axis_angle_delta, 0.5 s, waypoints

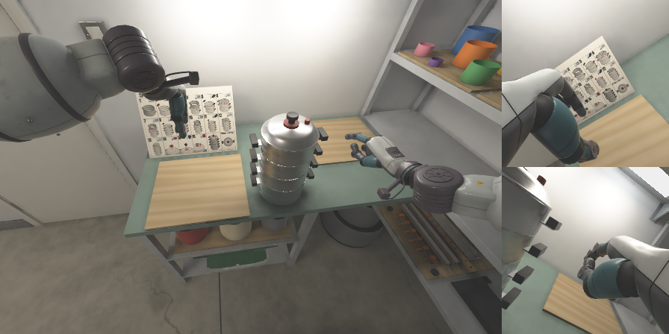R 619 -438 201, 57 1 -82, 82 0 57, 0, tips 44 96 117, 40 136 149, 7 50 81. L 717 121 324, 0 0 -100, -100 0 0, 31, tips 21 -22 154, 22 -94 155, 9 -54 93. Base. Head -8 47. Camera 184 -10 683, 68 -10 -73, -14 -99 0

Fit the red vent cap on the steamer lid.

right position: 0.0 -0.1 -0.1; rotation: -0.07 0.89 -0.45 0.1; thumb: 0.0 0.0 0.0; middle: 0.0 0.0 0.0
left position: 0.1 1.5 -0.5; rotation: 0.22 0.48 -0.85 0.4; gripper: 3.0; thumb: 0.0 0.0 0.0; index: 0.0 0.0 0.0; middle: 0.0 0.0 0.0
base: 0.0 0.0 0.0
